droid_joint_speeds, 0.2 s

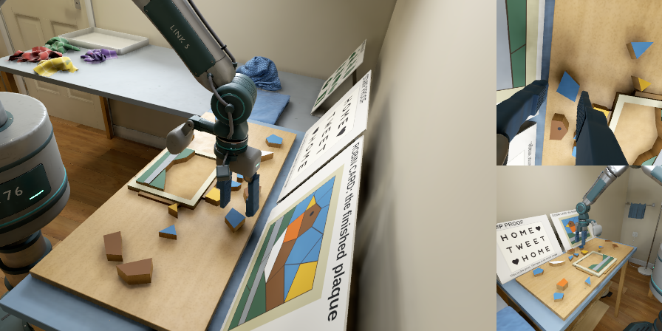R joints -24 48 90 0 41 -73, 588 248 70, 0 0 -100, -99 -13 0, 52. Torso joints 255. Camera 887 -199 554, -41 71 -58, 83 55 9

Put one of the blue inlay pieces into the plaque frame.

[0.00, 0.07, -0.02, -0.01, -0.03, -0.03, 0.43, 0.000]
